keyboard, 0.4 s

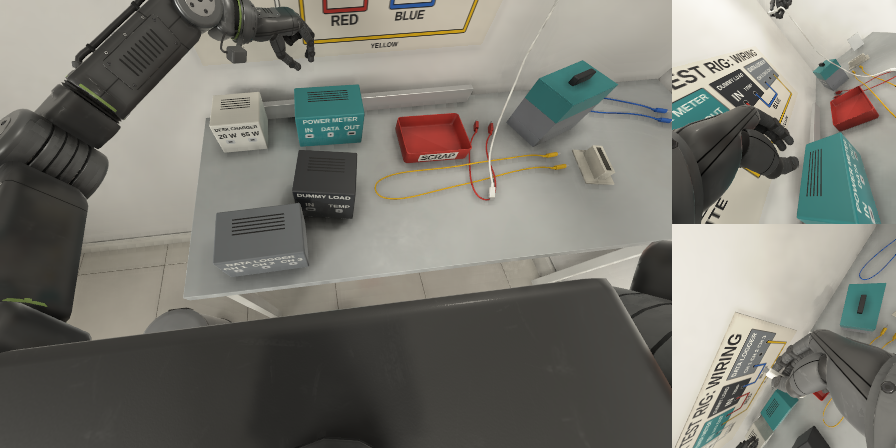R 368 97 552, -89 27 37, 43 76 48, 3, tips 12 31 105, 20 46 105, 4 47 105, -8 36 47, -18 35 43. L -67 331 521, 34 92 20, -79 39 -47, 16, tips 13 -25 104, 20 -53 105, 5 -53 105, -8 -34 55, -18 -33 50. Base. Head -7 64. Camera 558, 0 90 43, 100 0 0

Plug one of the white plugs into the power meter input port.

R> a78 f40 s34 k7 q4 j3 x3 thumb 0 -1 1 middle 0 2 1
